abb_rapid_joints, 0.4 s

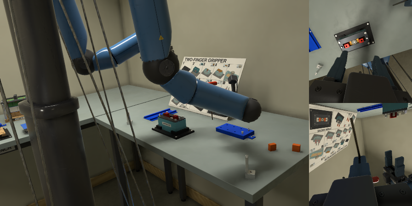R joints 29 -2 66 86 -89 62, 440 -162 956, 47 88 -6, -88 47 -4, 3. L joints -34 3 110 2 -109 -6, 392 1 1014, 5 -6 -100, -64 -76 2, 56. Torso joints 843. Base. Camera -410 -699 1238, 68 68 -27, 68 -72 -10
T_ROB_R: MoveAbsJ [29.2,-2.3,66.1,86.4,-89.3,61.5], vmax, fine, tool0;
T_ROB_R: g_MoveTo 3.0;
T_ROB_L: MoveAbsJ [-33.6,2.8,110.2,1.6,-108.6,-6.0], vmax, fine, tool0;
T_ROB_L: g_MoveTo 56.4;
Set_torso [843.1];
Set_base [0.0,0.0,0.0];

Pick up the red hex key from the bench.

T_ROB_R: MoveAbsJ [29.5,-4.2,63.0,88.9,-88.7,58.9], vmax, fine, tool0;
T_ROB_R: g_MoveTo 0.0;
T_ROB_L: MoveAbsJ [-37.1,6.8,105.9,0.0,-110.1,1.2], vmax, fine, tool0;
T_ROB_L: g_MoveTo 53.4;
